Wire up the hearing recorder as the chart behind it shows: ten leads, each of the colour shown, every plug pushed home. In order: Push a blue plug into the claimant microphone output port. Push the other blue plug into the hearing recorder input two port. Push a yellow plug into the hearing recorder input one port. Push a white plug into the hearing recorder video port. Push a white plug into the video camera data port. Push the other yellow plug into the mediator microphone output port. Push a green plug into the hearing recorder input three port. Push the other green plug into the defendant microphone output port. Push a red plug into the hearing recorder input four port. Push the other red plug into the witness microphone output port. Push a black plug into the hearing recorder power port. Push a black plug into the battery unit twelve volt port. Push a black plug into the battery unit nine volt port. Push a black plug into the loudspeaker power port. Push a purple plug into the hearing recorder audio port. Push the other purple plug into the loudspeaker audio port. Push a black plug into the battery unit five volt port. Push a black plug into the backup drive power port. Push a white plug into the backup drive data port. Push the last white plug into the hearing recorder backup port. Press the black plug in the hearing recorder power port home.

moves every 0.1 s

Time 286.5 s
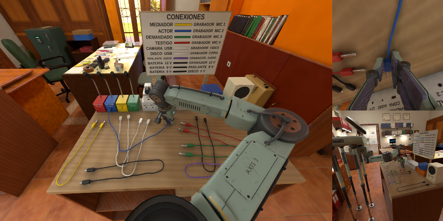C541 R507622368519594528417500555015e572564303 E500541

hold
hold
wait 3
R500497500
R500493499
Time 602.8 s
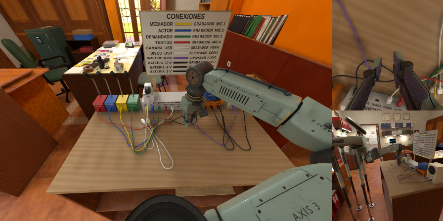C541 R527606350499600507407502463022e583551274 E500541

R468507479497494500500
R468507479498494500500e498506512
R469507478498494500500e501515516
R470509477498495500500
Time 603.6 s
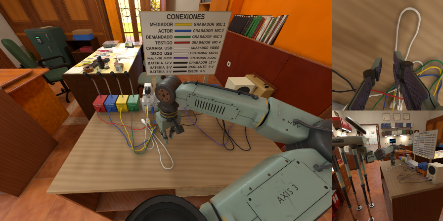C541 R503612332500600502414501449022e580554284 E500541

R488503492498498500500
R493502494
R497501497500499500500
hold
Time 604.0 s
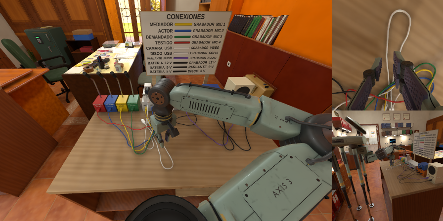C541 R499613330500600500415500447022e579554287 E500541

hold
hold
R500501500
R501504500
R501508500500501500500
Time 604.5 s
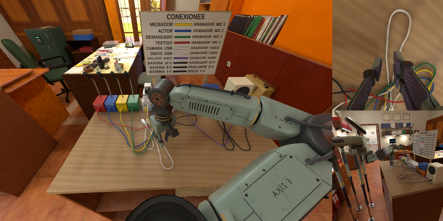C541 R499614330500600500415500447022e579554287 E500541

R501511500
R502515500500501500500e501503499
R503518500500502500500
R503516499
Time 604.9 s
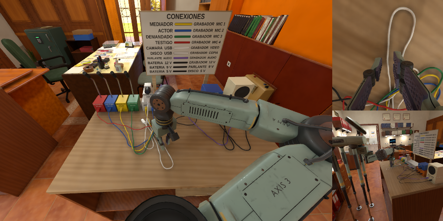C541 R500619330500600500414500449022e579555287 E500541

R501513499500501500500
R501509500500501500500
R501506500
R501503500
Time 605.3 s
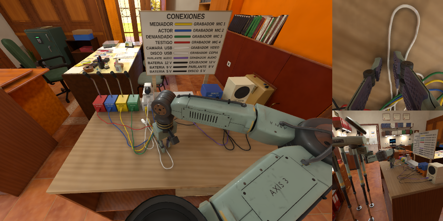C541 R501624330500600500414500450022e580558287 E500541

hold
hold
R500501500500500500478
hold
hold
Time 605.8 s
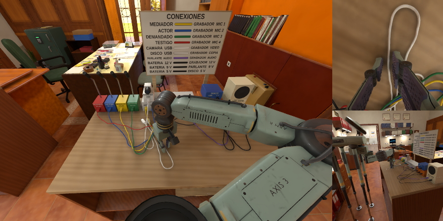C541 R501624330500600500413500450014e580558287 E500541

hold
hold
hold
hold
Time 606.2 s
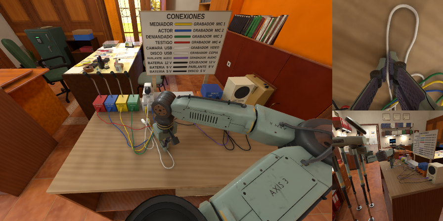C541 R501624330500600500413500450004e580558287 E500541

hold
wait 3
R500500500
hold
hold
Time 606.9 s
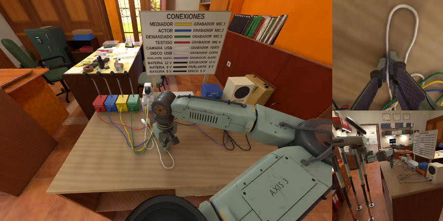C541 R501624330500600500413500450003e580558287 E500541

hold
R501500499
R503500496499499500500
R505500493498498499500
R507499490498497498500
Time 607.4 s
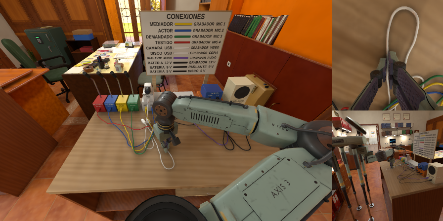C541 R502624328500600499414500449003e581558286 E500541

R508498488498496498500
R509498486497496498500
R510499486497496498500
R511499486497496498500e504497489
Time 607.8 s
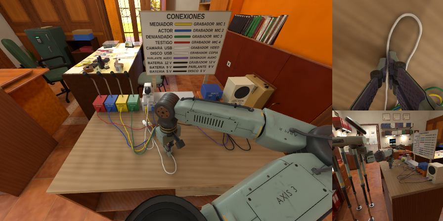C541 R505623323503600496417500444003e582558282 E500541

R511499486497495498500
R511499487497495498500
R511500487497495498500
R512499487497495498500
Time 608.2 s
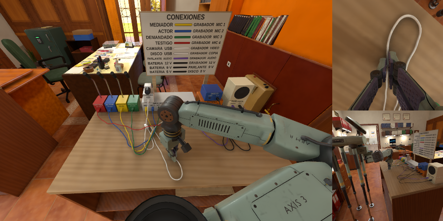C541 R510624317507599492421500438003e584558277 E500541

R512499488498495499500
R513499490499494499500
R514500492500493500500
R515500493500493500500
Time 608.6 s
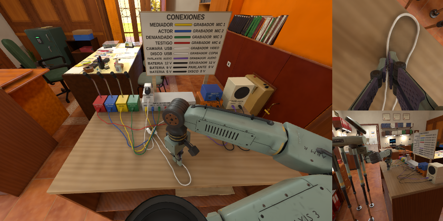C541 R516623313508599491427500432003e587560270 E500541

R515500494500493501500
R515500495500493501500e505505478
R516500496501493501500
R516500496501493500500
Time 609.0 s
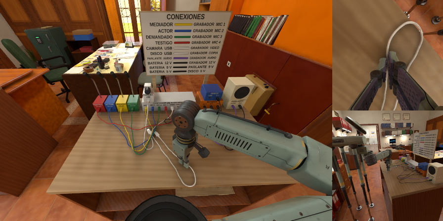C541 R522623311507599493434499425003e589563261 E500541

R515501496501494500500
R513501496501495501500
R509501497501496501500
R505500499500497500500
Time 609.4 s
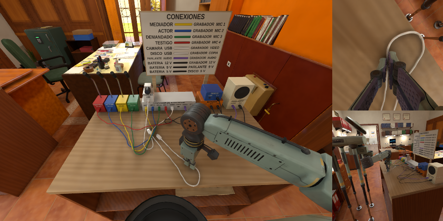C541 R527623309507600495440500420003e591566253 E500541

R502500500
R501500500
hold
hold
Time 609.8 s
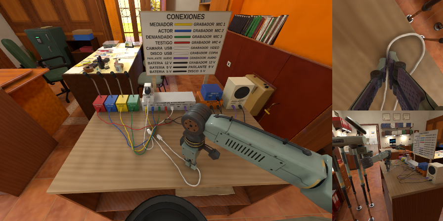C541 R528623309507600495441500419003e591566252 E500541

hold
R502500500
R504500500
R507500499501499501500
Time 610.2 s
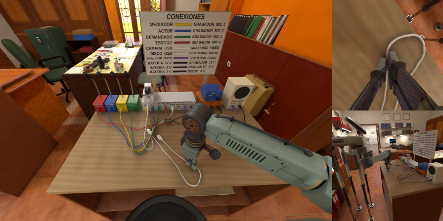C541 R529623309507600495441500419003e591567251 E500541

R510500499501498501500
R515500498501497502500
R517499498501496502500
R519499498501496502500
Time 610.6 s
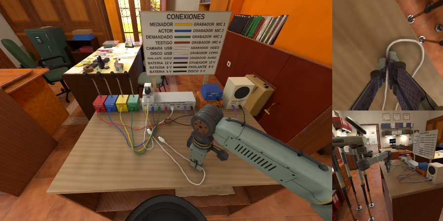C541 R534623308505600496445500417003e591571243 E500541

R519500498501497501500
R519501498501497501500e498507478
R519501498501497501500
R519500498501496501500
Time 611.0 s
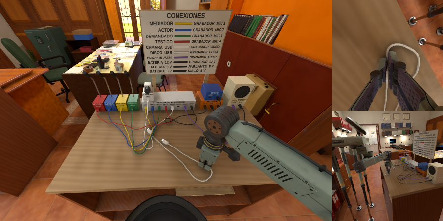C541 R542622308503600498449500414003e591573235 E500541

R520500498501496501500e496498479
R520501498501497501500e494488478
R520500499501497501500
R520500500501496501500e497500486
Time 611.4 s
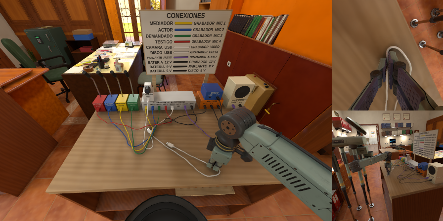C541 R551622307501600500453500412003e589572226 E500541

R520500501500496501500
R519500500500497500500
R519501501500497500500
R519500502500496499500
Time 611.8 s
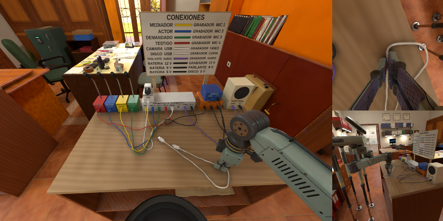C541 R559624307500600500458500409003e588576223 E500541

R519499503500496499500
R519499502501496500500
R519499502500497500500
R517500501500497500500
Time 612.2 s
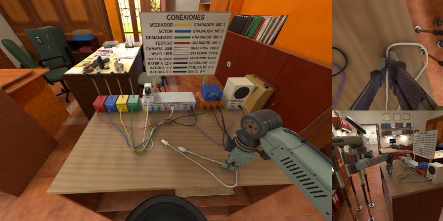C541 R567624308500600500463500407003e588577221 E500541

R513501501500497499500e499499498
R509501501
R505500501500499500500
R503499501
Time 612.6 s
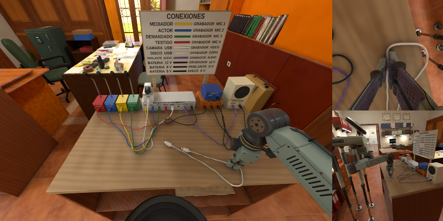C541 R571623309500600500466500406003e588576221 E500541

hold
hold
hold
R500500500500500500524
hold
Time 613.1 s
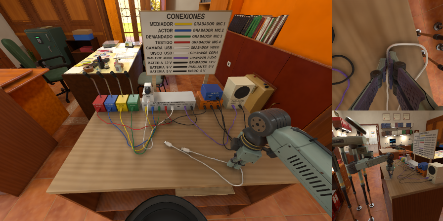C541 R571623309500600500466500406008e588576221 E500541

hold
hold
hold
hold
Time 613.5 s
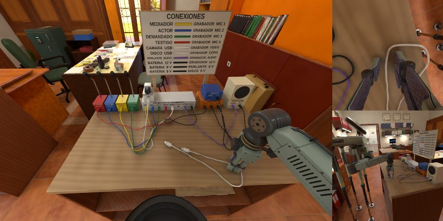C541 R571623309500600500466500406027e588576221 E500541

hold
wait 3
R500499500
R499496500
R499490500
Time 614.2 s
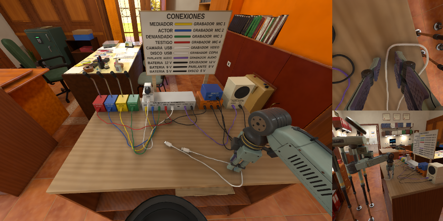C541 R571622309500600500466500406027e588576221 E500541

R499484499e498485499
R495481500e497473499
R487481503500499501500e497472503
R478485508501499502500
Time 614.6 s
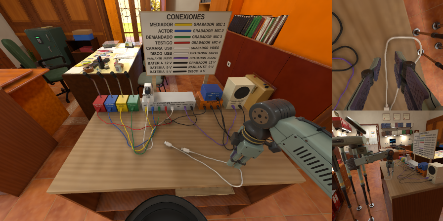C541 R567614310499600500466500406027e587567222 E500541

R472494512501499503500
R469498513501499503500e504495518
R469499512501499503500
R469499511501499503500
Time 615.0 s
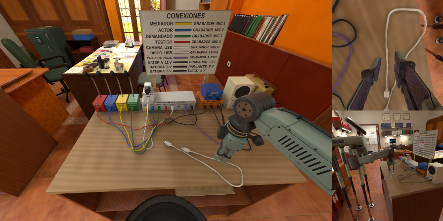C541 R555613315496600502468500405027e588564229 E500541

R470499512501498504500
R469499512501498504500e503496521
R468499512501499503500
R469499511501499503500
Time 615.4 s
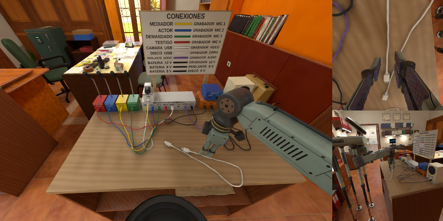C541 R542613320491600503469500405027e590563238 E500541

R470499512501499503500
R473499511501499503500
R477500509501499502500e500496518
R483500506501499502500
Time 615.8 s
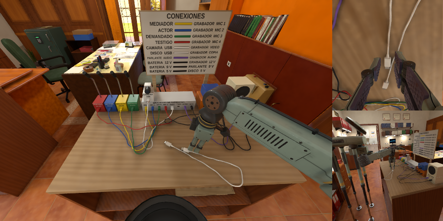C541 R531612324488599504471500404027e590562247 E500541

R489500504
R494500503
R497500501
R499500500500500501500
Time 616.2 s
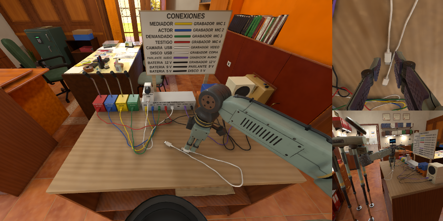C541 R528612324487599504471500404027e590561250 E500541

hold
R501500500
hold
R500502500500500499500
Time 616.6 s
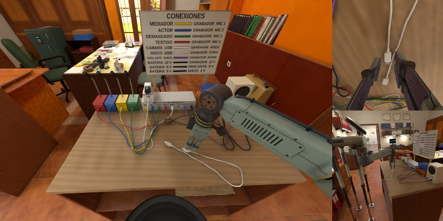C541 R529612325487599504471500404027e590562250 E500541

R500505500499501497500
R500508500499502496500
R500511500499502496500
R500514499499502496500e499494507
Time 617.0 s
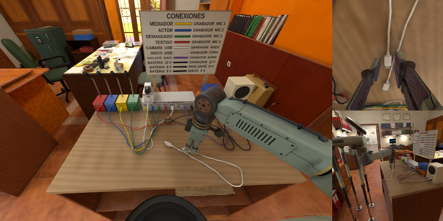C541 R529616325492600503469500405027e590561252 E500541

R500516499499502496500
R499515499
R499512500
R500508500
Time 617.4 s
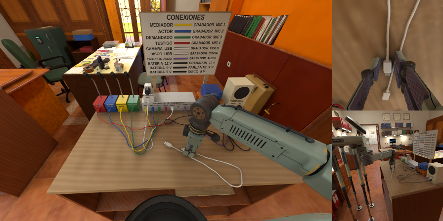C541 R528623324495600502467500405027e590562254 E500541

R500505500
hold
hold
R500502500
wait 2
R500503500500500500482
hold
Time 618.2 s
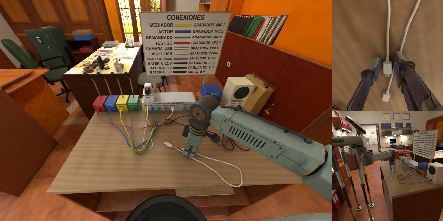C541 R528624324495600502467500405027e590562254 E500541

hold
R501502502
R501502502
hold
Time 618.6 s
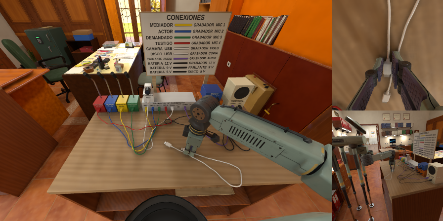C541 R528624324495600501467500405017e590562254 E500541

hold
hold
hold
hold
R501498502
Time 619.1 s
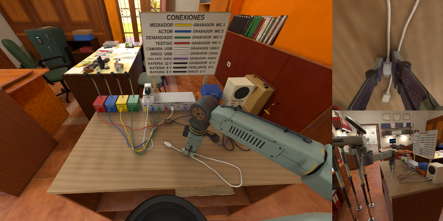C541 R528624324495600501467500406016e590562254 E500541

R501494504
R500487505e497492503
R500480507
R502476510500503500500
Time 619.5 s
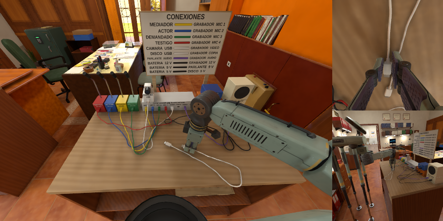C541 R529618326495600502467500405016e589559255 E500541

R505477513500506500500
R509483515500509500500e496488506
R511489517500511500500
R513492519500512500500
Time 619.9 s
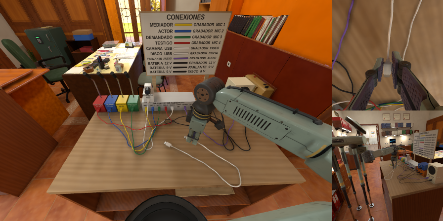C541 R532611332495600502456500410016e588555258 E500541

R513494519500513500500
R513494517500513500500
R513494517500513500500e496492505
R513494517501513499500
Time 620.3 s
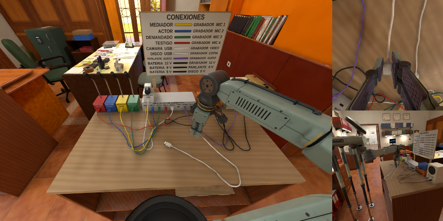C541 R537608340495600503441499420016e587553261 E500541

R513494517501513499500
R513493517501512500500e499503509
R513493517500512500500e501510512
R512494517500513500500
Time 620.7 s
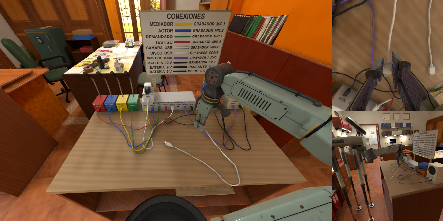C541 R543605347496600504427500432016e586553264 E500541

R512494517500513500500
R513494517500512499500
R514495518500512499500
R514496519500512500500
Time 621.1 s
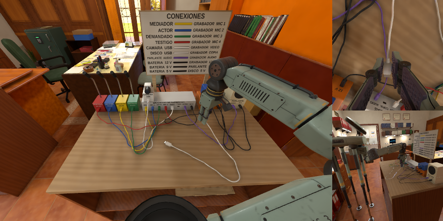C541 R548603354497600504416500446016e585552269 E500541

R514496520501512500500
R515497520501511500500
R515497521500511500500
R516497522500510500500e494496515
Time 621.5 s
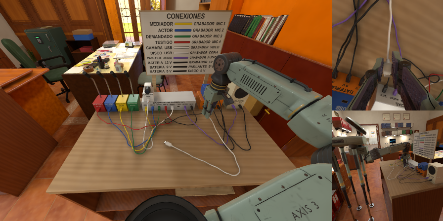C541 R554601363497600505408499461016e583552275 E500541

R516498523500510499500
R516498522500510499500
R516498521500510500500
R515498521501510500500
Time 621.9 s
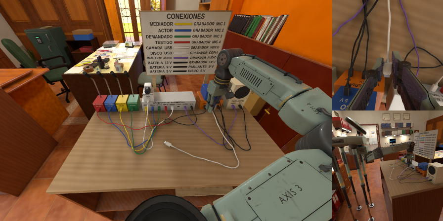C541 R561600372498600504403499474016e580551282 E500541

R514499521501510500500
R512499520500509499500e492498516
R510499518500507499500
R507499518500505499500
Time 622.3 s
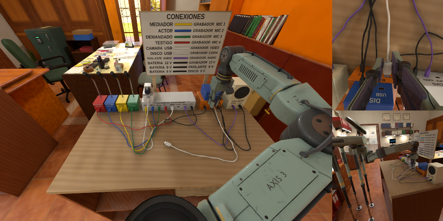C541 R566600380499600504401499487016e577552289 E500541

R505502517501503500500
R502502515
R500501512
R499500508
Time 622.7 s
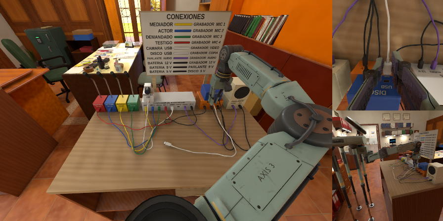C541 R567601386499600505401499490016e574553294 E500541

R500501505
hold
R500500501
hold
hold
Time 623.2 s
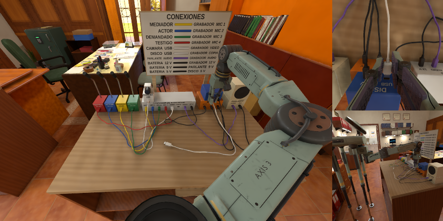C541 R567601388499600505401499490016e574554296 E500541

R500500501499501500500
R500500501498501499500
R499500502497501499500
R500500503
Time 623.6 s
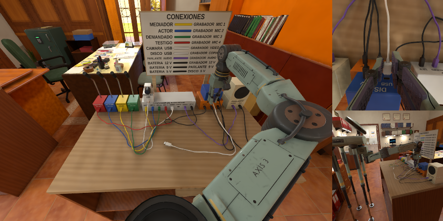C541 R567601388500600503400500491016e573554298 E500541

R500499503498500500500
hold
R500500501499500499500
hold
